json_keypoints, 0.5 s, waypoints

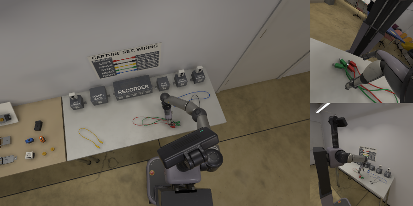R 420 -20 79, -4 -32 -95, -99 13 0, 81, tips 13 -9 104, 20 86 105, 6 89 105, -9 34 56. Base. Camera -25 154 1514, 37 -3 -93, -5 -100 1
{"arm": {"points": [425.6, 18.4, 192.9, 470.1, -26.7, 79.2, 370.4, -13.6, 79.5], "thumb": [12.7, -9.4, 103.5], "index": [19.7, 86.3, 105.3], "middle": [5.6, 88.8, 105.1], "ring": [-8.6, 34.0, 55.7]}, "base": [0.0, 0.0, 0.000]}

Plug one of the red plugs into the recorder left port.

{"arm": {"points": [413.1, -1.6, 173.7, 432.6, -45.8, 60.3, 377.4, -34.1, 60.3], "thumb": [12.8, 17.0, 104.3], "index": [19.6, 62.5, 105.1], "middle": [5.5, 64.4, 105.2], "ring": [-8.7, 33.9, 56.0]}}
